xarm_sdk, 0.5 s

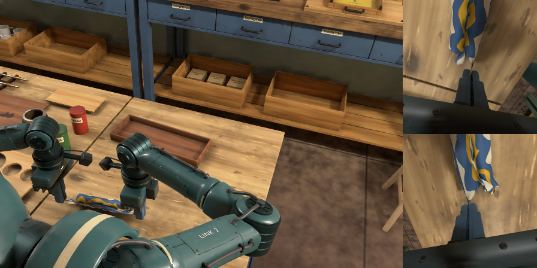R 408 -93 42, 0 0 -100, 99 13 0, 2. L 383 118 44, 0 0 -100, -99 -13 0, 2. Base. Camera -148 -415 816, 74 23 -63, 33 -94 4
right.set_servo_cartesian([408.2, -93.2, 42.0, 179.7, -0.2, 97.4])
right.set_gripper_position(12)
left.set_servo_cartesian([382.8, 118.1, 43.7, -180.0, 0.0, -82.6])
left.set_gripper_position(13)
base.move(0.0, 0.0, 0.0)

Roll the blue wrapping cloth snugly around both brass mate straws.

right.set_servo_cartesian([413.6, -93.8, 46.4, 179.7, -0.2, 97.5])
right.set_gripper_position(0)
left.set_servo_cartesian([387.5, 119.5, 47.0, -180.0, 0.0, -82.5])
left.set_gripper_position(0)
base.move(0.0, 0.1, 0.0)
